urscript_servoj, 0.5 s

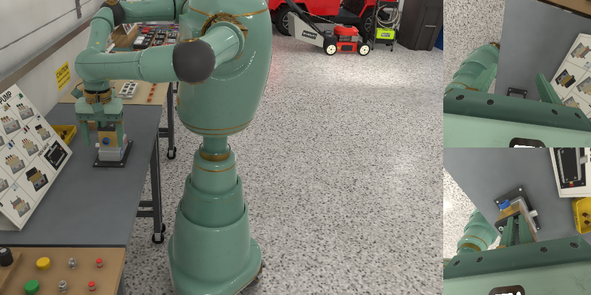R joints 94 -3 -111 79 -108 82 -6, 419 66 1005, 0 0 -100, 90 -44 -1, 9. L joints 106 67 -114 115 -118 92 -81, 398 329 1070, 0 0 -100, 98 -21 0, 77. Torso joints 438. Base. Camera 331 1276 1567, -24 -84 -49, -97 25 4
servoj([1.6423, -0.0536, -1.9448, 1.3848, -1.8834, 1.4232, -0.1022]) # right
rq_move(234) # right
servoj([1.8536, 1.1608, -1.9823, 2.0149, -2.0566, 1.6098, -1.4222]) # left
rq_move(77) # left
set_torso([0.438])
set_base([0.000, 0.000, 0.0000])

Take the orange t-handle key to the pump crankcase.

servoj([1.6454, -0.0534, -1.9436, 1.3873, -1.8819, 1.4256, -0.1018]) # right
rq_move(207) # right
set_base([0.000, 0.000, -0.0003])
